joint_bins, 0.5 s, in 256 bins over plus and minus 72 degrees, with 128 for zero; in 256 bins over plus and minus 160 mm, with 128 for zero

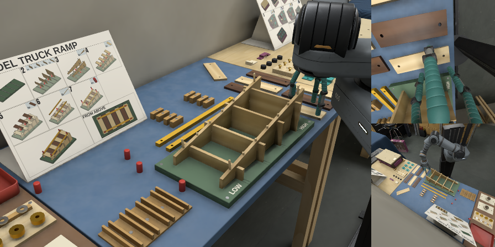R joints 5 105 56 95 -9 33 -20, 81 -393 16, 0 0 -100, -99 14 0, 87. Torso joints 830. Base. Camera 487 691 572, -1 -87 -50, -100 1 0

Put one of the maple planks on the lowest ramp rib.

129 127 133 126 129 124 129 174 128 128 128 128
